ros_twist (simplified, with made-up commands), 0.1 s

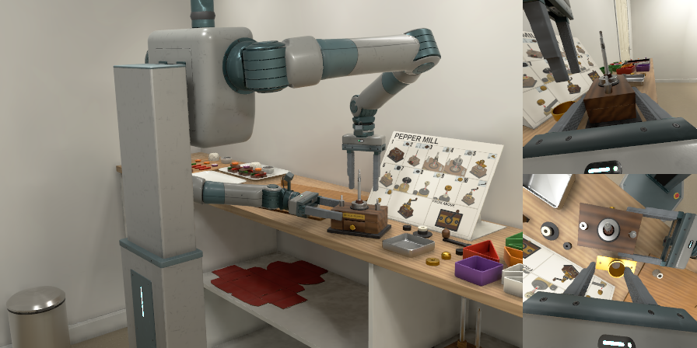R 584 -72 123, 0 0 -100, -41 91 0, 68. L 492 -78 59, 40 -91 -9, -92 -40 0, 100. Base. Camera -842 -1400 607, 59 78 -22, 79 -61 -3

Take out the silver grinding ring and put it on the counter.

right_twist: {linear: {x: -0.065, y: -0.048, z: -0.001}, angular: {x: 0.00, y: 0.00, z: -0.03}}
right_gripper: {position: 0.068}
left_twist: {linear: {x: 0.000, y: 0.000, z: 0.000}, angular: {x: 0.00, y: 0.00, z: 0.00}}
left_gripper: {position: 0.090}
cmd_vel: {linear: {x: 0.000, y: 0.000}, angular: {z: 0.00}}
